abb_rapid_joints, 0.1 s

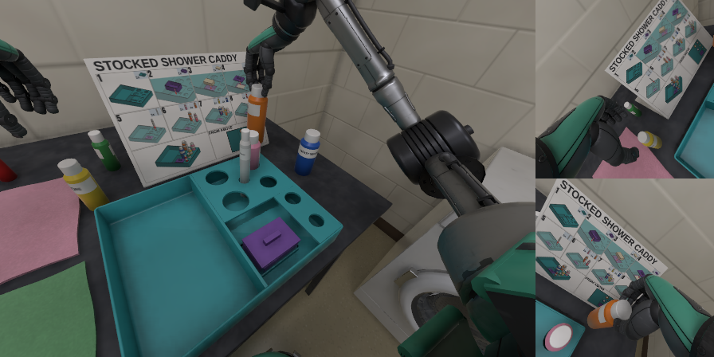R joints 92 44 -46 83 64 -90 15, 644 -252 229, 0 0 -100, 98 22 0, 30, tips 15 23 124, 21 69 126, 4 67 125, -12 61 122, -28 63 109. L joints 115 49 -79 100 79 -80 39, 585 156 229, 0 0 -100, -98 22 0, 58, tips 15 -10 125, 21 -83 125, 3 -83 125, -12 -84 122, -27 -86 109. Torso joints 171. Base. Head -26 32. Camera 177 -39 398, 63 -37 -68, -42 -90 10
T_ROB_R: MoveAbsJ [92.4,43.7,-45.6,83.0,64.4,-89.9,15.5], vmax, fine, tool0;
T_ROB_R: g_MoveTo 30.1;
T_ROB_R: Set_thumb [15.4,22.7,124.3];
T_ROB_R: Set_index [21.4,68.6,125.5];
T_ROB_R: Set_middle [3.7,67.1,125.4];
T_ROB_R: Set_ring [-12.4,61.4,121.6];
T_ROB_R: Set_little [-27.8,63.1,108.9];
T_ROB_L: MoveAbsJ [115.2,49.3,-78.6,99.8,78.7,-80.1,38.7], vmax, fine, tool0;
T_ROB_L: g_MoveTo 58.3;
T_ROB_L: Set_thumb [14.8,-10.0,124.5];
T_ROB_L: Set_index [20.7,-83.3,125.3];
T_ROB_L: Set_middle [3.4,-83.4,125.5];
T_ROB_L: Set_ring [-12.4,-83.9,121.6];
T_ROB_L: Set_little [-27.1,-85.6,108.8];
Set_torso [170.7];
Set_base [0.0,0.0,0.0];
Set_head [-25.8,31.6];

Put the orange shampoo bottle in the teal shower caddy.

T_ROB_R: MoveAbsJ [93.8,40.4,-47.9,85.8,63.0,-91.1,21.4], vmax, fine, tool0;
T_ROB_R: g_MoveTo 15.1;
T_ROB_R: Set_thumb [16.4,39.4,120.3];
T_ROB_R: Set_index [20.7,57.8,122.7];
T_ROB_R: Set_middle [4.6,61.3,123.5];
T_ROB_R: Set_ring [-12.4,61.8,121.6];
T_ROB_R: Set_little [-27.7,63.1,108.9];
T_ROB_L: MoveAbsJ [115.4,49.4,-78.5,99.9,78.8,-80.2,38.8], vmax, fine, tool0;
T_ROB_L: g_MoveTo 58.6;
T_ROB_L: Set_thumb [14.9,-9.3,124.4];
T_ROB_L: Set_middle [3.5,-83.6,125.5];
T_ROB_L: Set_ring [-12.4,-84.2,121.7];
Set_base [0.1,-0.2,0.0];
Set_head [-25.7,31.6];
